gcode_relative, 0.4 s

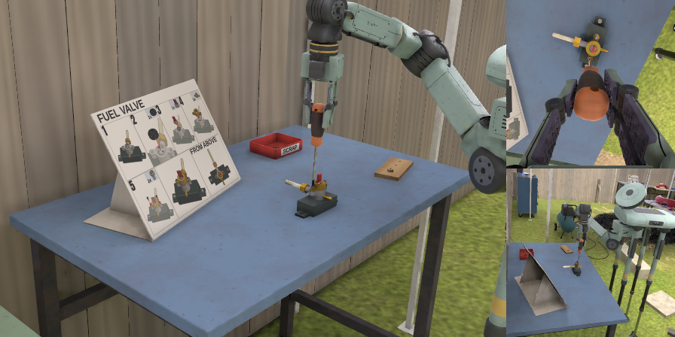R 553 270 241, 0 0 -100, -91 -41 0, 32. Base. Camera -384 1311 631, 70 -63 -35, -66 -75 3

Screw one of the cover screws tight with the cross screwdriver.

G91 G1 X0.4 Y0.1 Z0.8 A0.0 B0.0 C5.5 S0.0
